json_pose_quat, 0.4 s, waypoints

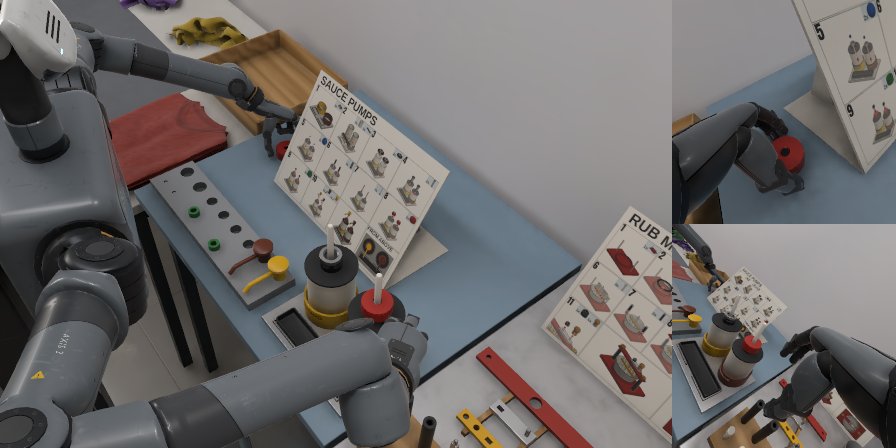R 431 -355 1143, 12 24 -96, 68 68 26, 73, tips 16 2 123, 28 91 125, 6 91 124, -13 40 66. L 509 440 884, -1 -38 -93, -100 1 0, 68, tips 17 -5 124, 27 -89 125, 6 -89 125, -13 -40 66. Base. Camera 195 -784 1967, 23 63 -74, 94 -35 0
{"right": {"position": [0.431, -0.355, 1.143], "rotation": [0.010, 0.374, 0.917, 0.136], "gripper": 0.073, "thumb": [0.016, 0.002, 0.123], "index": [0.028, 0.091, 0.125], "middle": [0.006, 0.091, 0.124], "ring": [-0.013, 0.040, 0.066]}, "left": {"position": [0.509, 0.440, 0.884], "rotation": [0.138, 0.692, -0.696, 0.134], "gripper": 0.068, "thumb": [0.017, -0.005, 0.124], "index": [0.027, -0.089, 0.125], "middle": [0.006, -0.089, 0.125], "ring": [-0.013, -0.040, 0.066]}, "base": [0.000, 0.000, 0.000]}

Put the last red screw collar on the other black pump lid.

{"right": {"gripper": 0.072}, "left": {"position": [0.508, 0.441, 0.881], "rotation": [0.137, 0.692, -0.696, 0.134], "gripper": 0.067, "thumb": [0.017, -0.006, 0.124], "index": [0.028, -0.088, 0.125], "middle": [0.006, -0.087, 0.125]}}
